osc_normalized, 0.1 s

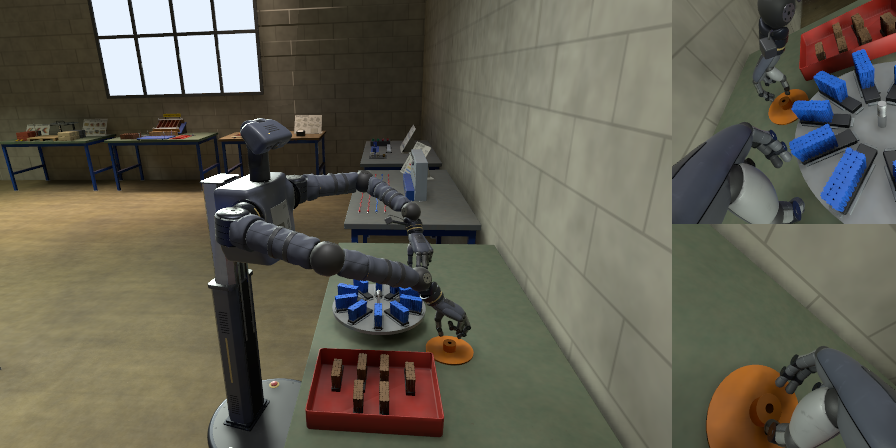R 716 -69 865, 0 0 -100, 97 23 0, 38, tips 15 20 124, 24 73 125, 6 73 125, -10 40 66, -21 40 59. L 564 171 953, -9 -7 -99, -61 79 0, 43, tips 15 -18 124, 23 -75 125, 7 -76 126, -10 -41 66, -21 -40 59. Base. Camera 761 -1270 1645, -31 89 -33, 95 32 -3

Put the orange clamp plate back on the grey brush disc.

[0.000, 0.000, 0.000, 0.000, 0.000, 0.000, 0.19, 0.000, 0.000, 0.000, 0.000, 0.000, 0.000, 0.000, 0.000, 0.000, 0.000, 0.000, 0.000, 0.000, 0.000, 0.000, 0.000, 0.000, 0.000, 0.000, 0.000, 0.000, 0.11, 0.000, 0.000, 0.000, 0.000, 0.000, 0.000, 0.000, 0.000, 0.000, 0.000, 0.000, 0.000, 0.000, 0.000, 0.000, 0.000, 0.000, 0.000]
